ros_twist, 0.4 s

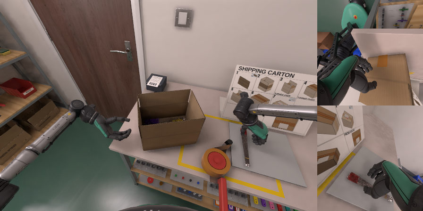R 426 -435 875, 9 -5 -100, -32 -95 2, 33, tips 15 23 124, 21 71 125, 4 71 125, -13 71 122, -28 73 109. L 442 143 928, 16 -99 -3, 54 6 84, 36, tips 15 -21 124, 21 -72 125, 4 -72 125, -12 -73 122, -28 -74 109. Base. Head 0 45. Camera 91 0 1432, 69 0 -72, 0 -100 0

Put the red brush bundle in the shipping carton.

right_twist: {linear: {x: -0.045, y: 0.014, z: -0.037}, angular: {x: 0.00, y: 0.00, z: -0.02}}
right_gripper: {position: 0.034}
right_thumb: {thumb_x: 0.000, thumb_y: 0.000, thumb_z: 0.000}
right_index: {index_x: 0.000, index_y: 0.000, index_z: 0.000}
right_middle: {middle_x: 0.000, middle_y: 0.000, middle_z: 0.000}
right_ring: {ring_x: 0.000, ring_y: 0.000, ring_z: 0.000}
right_little: {little_x: 0.000, little_y: 0.000, little_z: 0.000}
left_twist: {linear: {x: 0.000, y: 0.000, z: 0.000}, angular: {x: 0.00, y: 0.00, z: 0.00}}
left_gripper: {position: 0.036}
left_thumb: {thumb_x: 0.000, thumb_y: 0.000, thumb_z: 0.000}
left_index: {index_x: 0.000, index_y: 0.000, index_z: 0.000}
left_middle: {middle_x: 0.000, middle_y: 0.000, middle_z: 0.000}
left_ring: {ring_x: 0.000, ring_y: 0.000, ring_z: 0.000}
left_little: {little_x: 0.000, little_y: 0.000, little_z: 0.000}
cmd_vel: {linear: {x: 0.000, y: 0.000}, angular: {z: 0.000}}
head: {pan: 0.00, tilt: 0.00}
